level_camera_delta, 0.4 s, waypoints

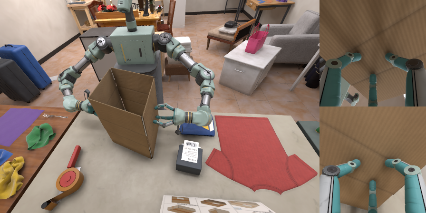R -349 573 582, 99 0 -15, -15 0 -99, 65, tips 0 -41 147, 35 20 147, -35 20 147. L -55 572 500, -99 0 15, -15 0 -99, 64, tips 0 41 147, 34 -19 146, -35 -19 146. Base. Camera 1561, -5 71 70, 100 7 0

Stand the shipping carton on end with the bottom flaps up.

R498500483500498500500t500501500i501502500m500501500 L498500510500499500499t500497500i500498500m500500500 B500500500
